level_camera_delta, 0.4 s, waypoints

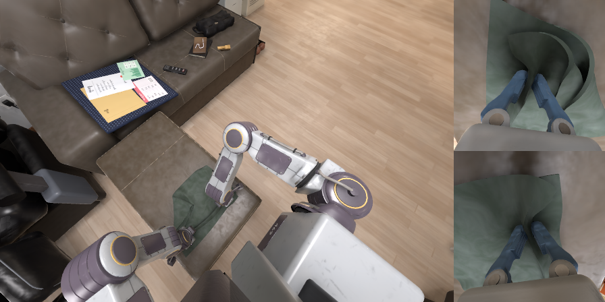R -13 774 51, 0 100 0, 74 0 -67, 5. L -170 775 -105, 0 100 0, -74 0 67, 5. Base. Camera 795, 0 93 36, 100 0 0

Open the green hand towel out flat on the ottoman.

R482441517500500500502 L481442517500500500501 B500500500
